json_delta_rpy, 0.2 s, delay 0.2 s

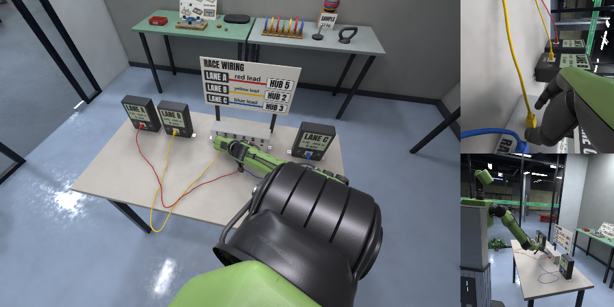R 482 -555 61, 36 -71 -60, 91 42 5, 20, tips 15 22 124, 15 71 126, 6 43 74, -10 41 66. Base. Head -54 52. Camera 94 -62 769, 36 -50 -78, -81 -58 0

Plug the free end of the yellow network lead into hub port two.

{"arm": {"position": {"x": -9.6, "y": 22.8, "z": 18.4}, "rotation": {"roll": 1.1, "pitch": 1.3, "yaw": 0.8}, "grip": 0.20}}
